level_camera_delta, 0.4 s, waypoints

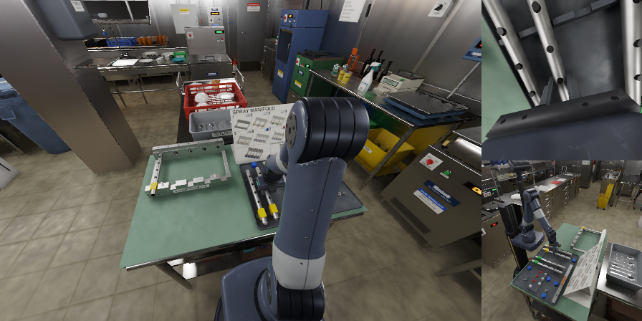R 121 633 447, -3 99 16, 98 0 21, 21. Base. Camera 656, 0 69 72, 100 0 0

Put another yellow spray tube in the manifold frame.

R497453501500500500479 B500500500
